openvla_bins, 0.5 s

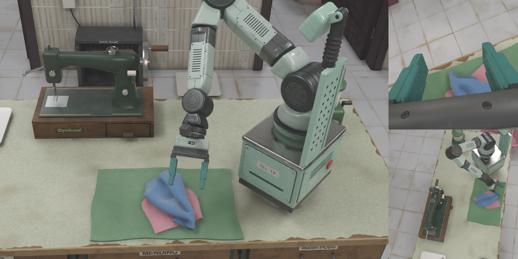R -21 146 1382, -14 98 -17, -99 -13 8, 73. Camera 1951, 5 -79 -61

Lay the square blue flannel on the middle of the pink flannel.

114 103 100 126 128 128 255
